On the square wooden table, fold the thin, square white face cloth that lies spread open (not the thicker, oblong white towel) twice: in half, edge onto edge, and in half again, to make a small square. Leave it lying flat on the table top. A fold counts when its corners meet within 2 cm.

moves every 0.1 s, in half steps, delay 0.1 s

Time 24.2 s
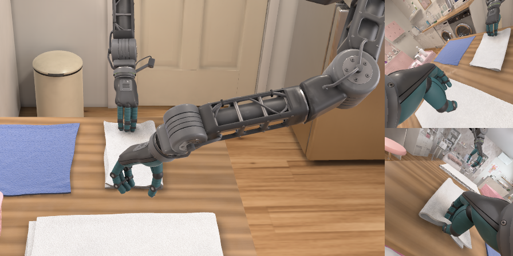C533 R467740621502599486513486402013t515532624i521560626m504559626r488558622e457626707 L482705505500600500589500454038t515480624i521427625m504427625r487426622e585639519

R501506504t500505500i500494500m500493499r500494500
Rt500506500i500493500r500494500
Rt500507499i500493499m500494499r500494499
Ri500491498m500499499r500495499
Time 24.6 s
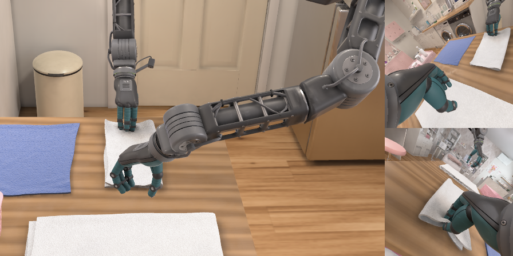C533 R467740621502599486513486402006t515534626i521555627m504555626r488551622e457626707 L482704505500600500589500454038t515480624i521427625m504427625r487426622e585639519

Rt501514496i499491497m500495498
R501506506t502525491i499485494m500492497
Rt504535484i498479491m501489495
Rt504535483i498479490
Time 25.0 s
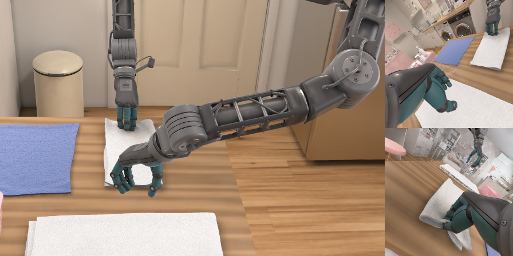C533 R467739621502599486513486402002t515536625i522552626m504554626r488548621e457626707 L482705505500600500589500454038t515480624i521427625m504427625r487426622e585639519

Rt504534484m501490495
hold
hold
R499504504
R500492500508500502500
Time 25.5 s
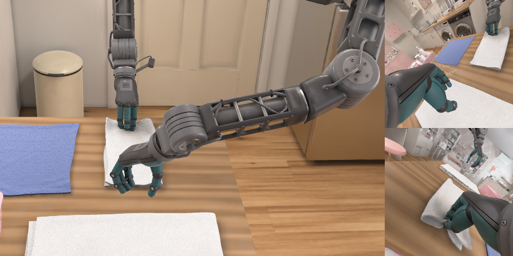C533 R467740621502599486513486402000t514538625i520553626m504553625r488547621e457626707 L482705505500600500589500453038t515480624i521427625m504427625r487426622e585639519

R501478494516500503500
R503462484522500502500
R503450474526500503500
R502444462530502504500
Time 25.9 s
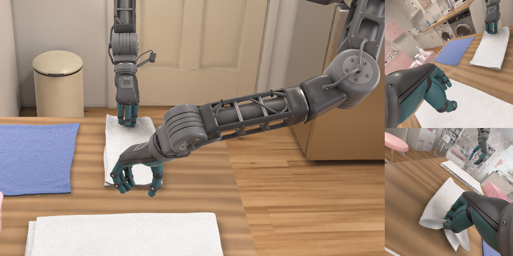C533 R468734619501600497513497401000t514537625i520552626m504553625r488547621e458626710 L482705505500600500589500453038t515480624i521427625m504427625r487426622e585639519

R505444454534502505500
R507446444536500505500 L500500500
R507450436536500505500
R508454428536500505500
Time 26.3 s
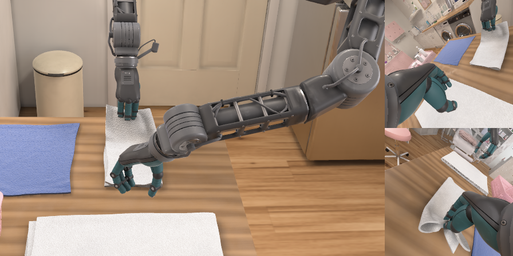C533 R469723611498598521512521403000t514537625i520552626m504552625r488547621e456628704 L482705505500600500589500454038t515480624i521427625m504427625r487426622e585639519

R510456422536500505500
R513460417536500503500
R512464419534500505500
R508478449522500502500
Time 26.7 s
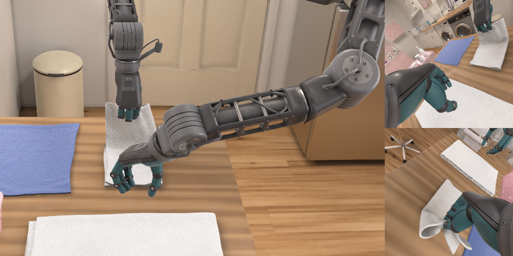C533 R471715595495590544511545411000t514537625i520552626m504552625r488547621e453633683 L482705505500600500589500454038t515480624i521427625m504427625r487426622e585639519

R504492480
hold
hold
hold
